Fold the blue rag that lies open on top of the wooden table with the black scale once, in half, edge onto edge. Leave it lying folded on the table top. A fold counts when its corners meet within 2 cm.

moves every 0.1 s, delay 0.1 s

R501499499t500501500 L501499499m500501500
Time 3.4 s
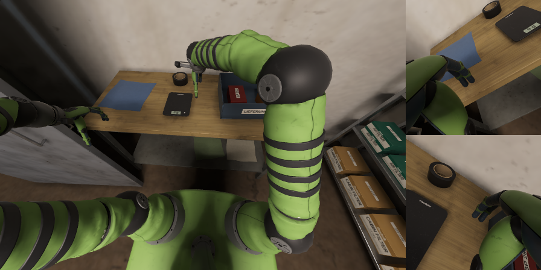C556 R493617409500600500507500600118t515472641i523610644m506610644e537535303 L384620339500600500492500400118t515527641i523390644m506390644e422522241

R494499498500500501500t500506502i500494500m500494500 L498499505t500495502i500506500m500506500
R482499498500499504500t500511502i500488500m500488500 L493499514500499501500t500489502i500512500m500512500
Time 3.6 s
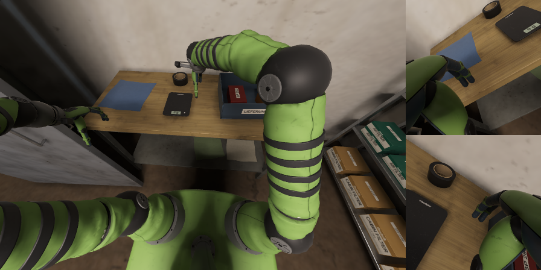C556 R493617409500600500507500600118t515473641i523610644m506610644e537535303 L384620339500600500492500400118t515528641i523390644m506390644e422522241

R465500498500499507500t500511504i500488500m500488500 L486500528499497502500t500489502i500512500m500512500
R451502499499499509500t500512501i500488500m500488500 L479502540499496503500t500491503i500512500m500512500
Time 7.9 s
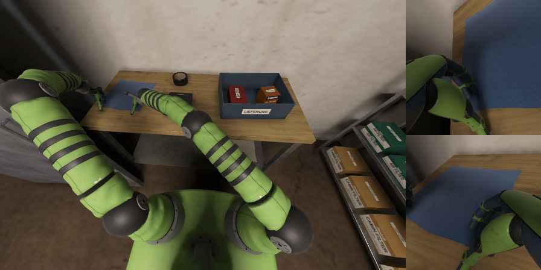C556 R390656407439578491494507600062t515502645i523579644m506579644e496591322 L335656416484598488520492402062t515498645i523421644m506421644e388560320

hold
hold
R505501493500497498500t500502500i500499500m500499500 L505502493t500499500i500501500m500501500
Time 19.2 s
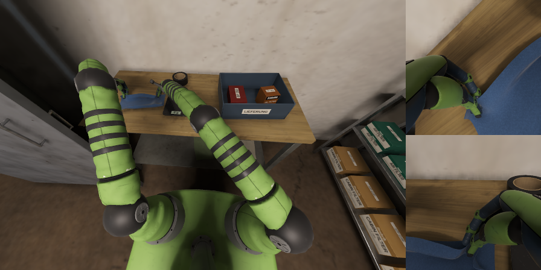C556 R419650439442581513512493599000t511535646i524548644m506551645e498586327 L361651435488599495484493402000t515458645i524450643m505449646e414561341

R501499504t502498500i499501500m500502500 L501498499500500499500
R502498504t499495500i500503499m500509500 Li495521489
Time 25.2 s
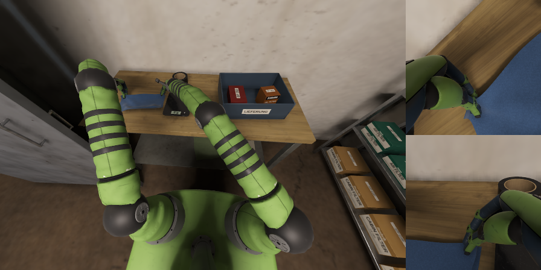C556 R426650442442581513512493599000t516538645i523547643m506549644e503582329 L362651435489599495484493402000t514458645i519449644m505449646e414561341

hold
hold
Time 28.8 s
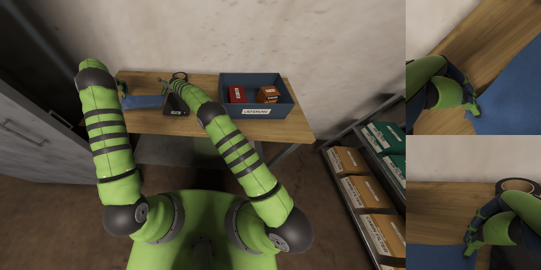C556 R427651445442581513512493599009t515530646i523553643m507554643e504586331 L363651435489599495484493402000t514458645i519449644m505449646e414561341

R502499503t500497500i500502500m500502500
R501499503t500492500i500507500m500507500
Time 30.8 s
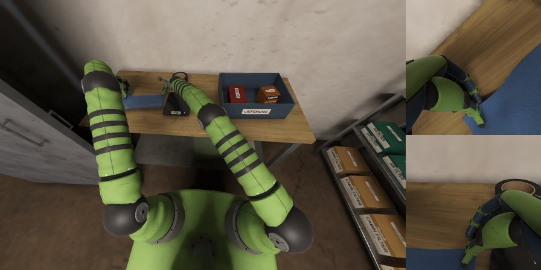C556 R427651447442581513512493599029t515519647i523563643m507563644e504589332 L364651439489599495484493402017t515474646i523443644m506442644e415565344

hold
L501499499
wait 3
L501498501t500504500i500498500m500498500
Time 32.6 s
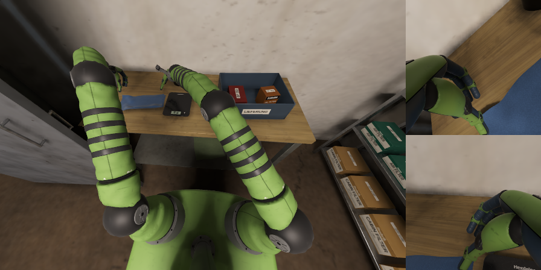C556 R432629440442580513513492599048t515510646i523573644m506573644e507570326 L367630435489599495484493402047t515490646i523428644m506427644e418554338

R520465471t500497500i500502500m500502500 L514465469t500503500i500498500m500498500
R514477478t500496500i500503500m500503500 L510477477t500504500i500496500m500496500
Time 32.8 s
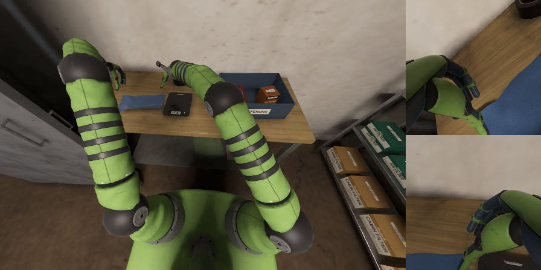C556 R439627435442580513512492599052t515507646i523575644m506575644e515564322 L374627429489599495484493402052t515492646i523426644m506425644e425551333

R510486485 L507485484i500498500m500498500
R505493492 L504492491
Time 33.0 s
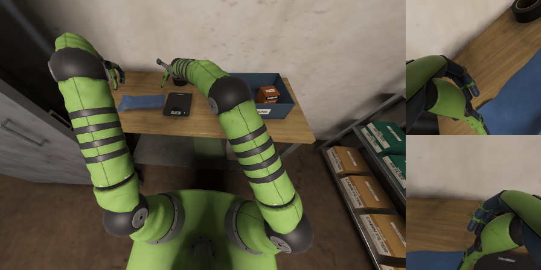C556 R442623432442580513512493599056t515505646i523576644m506576644e517557318 L375623426489599495484493402055t515494646i523424644m506424644e427546328

R503496496
hold
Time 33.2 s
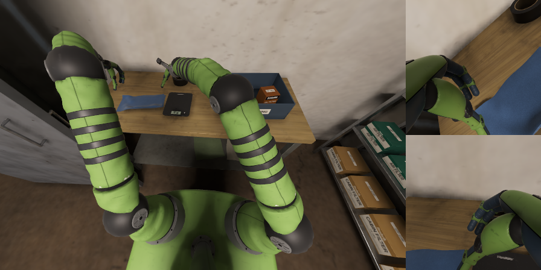C556 R442622431442581513512493599058t514504646i523577644m506577644e518555317 L376623424489599495484493402057t515496646i523423644m506423644e428544327

hold
hold
L492504503498499500500
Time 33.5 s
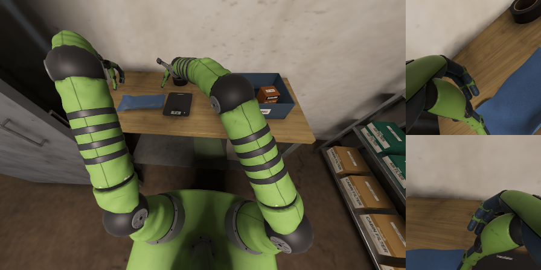C556 R442622431442581513512493599058t514504646i523577644m506577644e518555317 L376622424489599495484493402057t515496646i523423644m506423644e428544327

L483512508496497499500
L475526512493495497500
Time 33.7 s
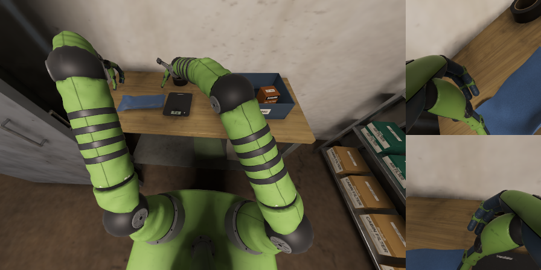C556 R442622431442581513512493599058t514504646i523577644m506577644e518555317 L375623425489599494484492402057t515496646i523423644m506423644e427545327

L473538514491494496500
L476547513490493496500
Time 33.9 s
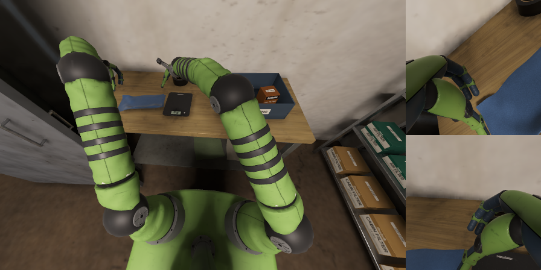C556 R442622431442581513512493599058t514504646i523577644m506577644e518555317 L370628427491599489487488402057t515496646i523423644m506423644e425550332

L481551511490493496500
L487549509491493496500
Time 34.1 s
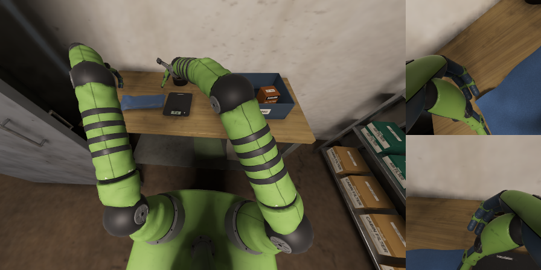C556 R438618430442581513512493599058t514504646i523577644m506577644e513551316 L362631429494598482491482402057t515496646i523423644m506423644e417555338

L492544507493494497500
L496535506496496498500
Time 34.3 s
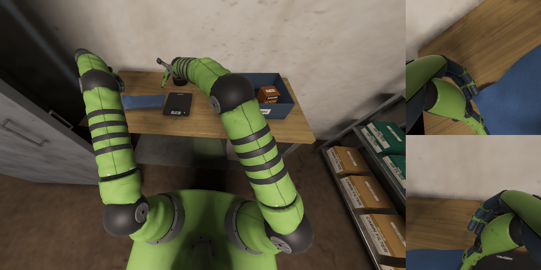C556 R438618430442581513512493599058t514504646i523577644m506577644e513551316 L360640430497597477494477403057t515496646i523423644m506423644e414564343

L499526505
L499517504
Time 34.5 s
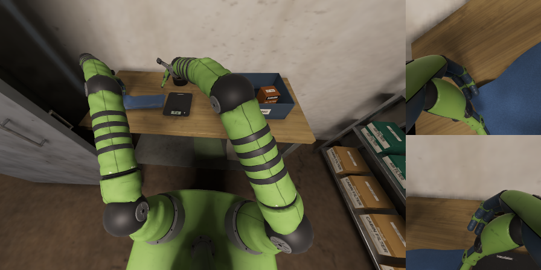C556 R438618430442581513512493599058t514504646i523577644m506577644e514551316 L359647431499597474496474403057t515496646i523423644m506423644e412572346

L500512503
L500508502
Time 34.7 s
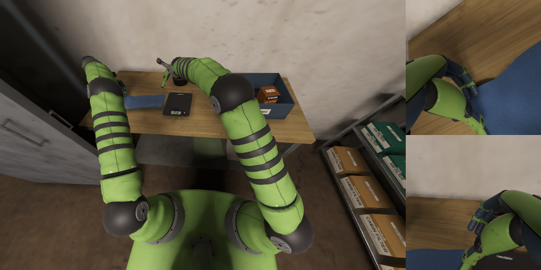C556 R438618430442581513512493599058t514504646i523577644m506577644e514551316 L359649432499597474496474403057t515496646i523423644m506423644e412573347

L500506501
hold
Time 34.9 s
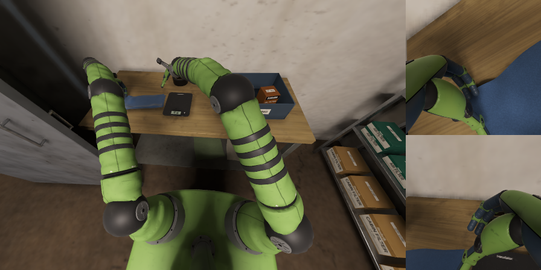C556 R438618430442581513512493599058t514504646i523577644m506577644e514551316 L359651433499597474496474403057t515496646i523423644m506423644e411574347

L501501499
hold
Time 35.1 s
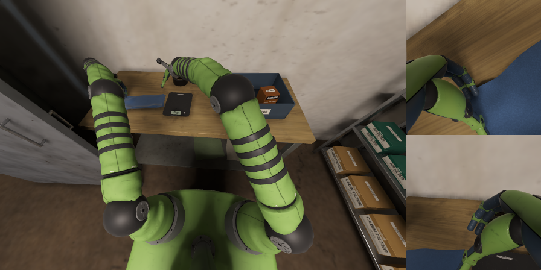C556 R438618430442581513512493599058t514504646i523577644m506577644e513551316 L359651433499597475496475403057t515496646i523424644m506423644e411575347

hold
hold
hold
Li500498501
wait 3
Li500497500
hold
hold
Li500497501
hold
Li500497501
hold
hold
L501495498499500501500i500496501
L501488498
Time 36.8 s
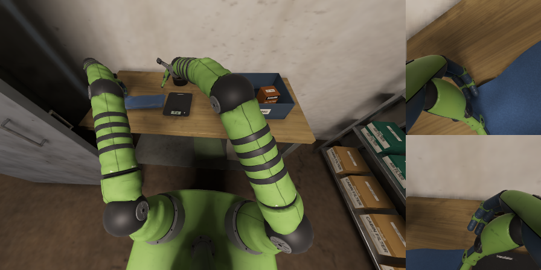C556 R442622431442581513512493599058t514504646i523577644m506577644e518555317 L363655433499597475496475403057t515496646i523424644m506423644e415579348

L502476497
L503466495499500500500i500500499
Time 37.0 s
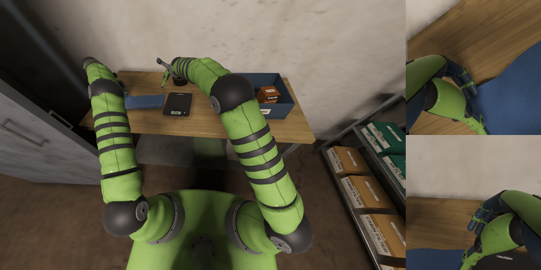C556 R438618430442581513512493599058t514504646i523577644m506577644e514551316 L359648433499597474496474404059t515496646i523420645m506423644e412574347

L504462493i500503499e499485492
L505466491
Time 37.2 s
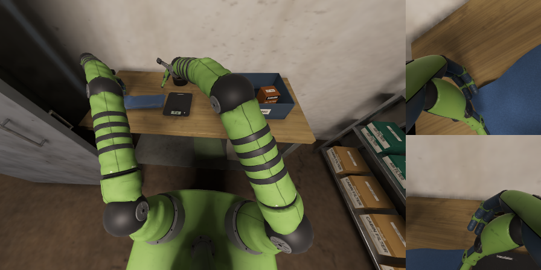C556 R438618430442581513512493599058t514504646i523577644m506577644e514551316 L359644432499596474496474404058t515495646i523421644m506423644e412572347

L505477493
hold
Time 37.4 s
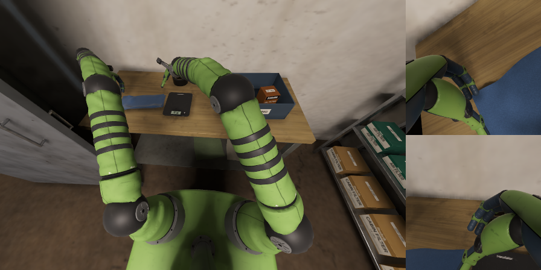C556 R438618430442581513512493599058t514504646i523577644m506577644e514551316 L360637431499596474496474404057t515495646i523423644m506423644e412568344

hold
hold
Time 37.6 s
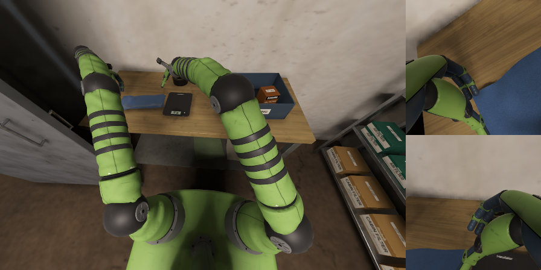C556 R442622431442581513512493599058t514504646i523577644m506577644e518555317 L364641431499596473496473404057t515495646i523423644m506423644e417571345

hold
L503486493
L506474487
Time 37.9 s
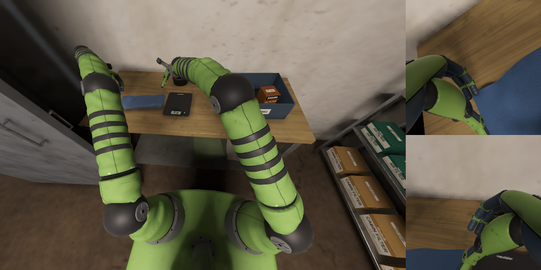C556 R438618430442581513512493599058t514504646i523577644m506577644e514551316 L360636430499596473496473404057t515495646i523423644m506423644e412567344

L511462477
L516458470
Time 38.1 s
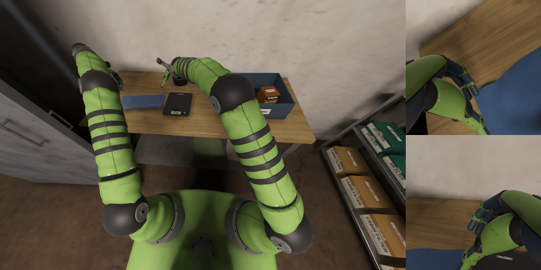C556 R438618430442581513512493599058t514504646i523577644m506577644e514551316 L361632428499596473496473404057t515495646i523423644m506423644e413564343

L517461466
L516466467
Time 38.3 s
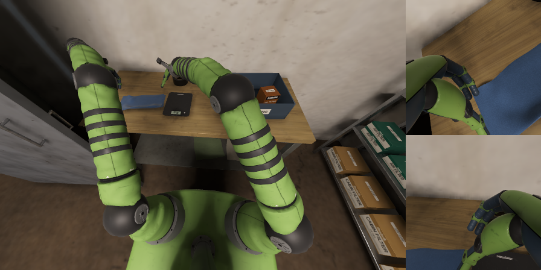C556 R438618430442581513512493599058t514504646i523577644m506577644e514551316 L364625423499596474496474404057t515495646i523423644m506423644e417557339

L512476474
L509484482
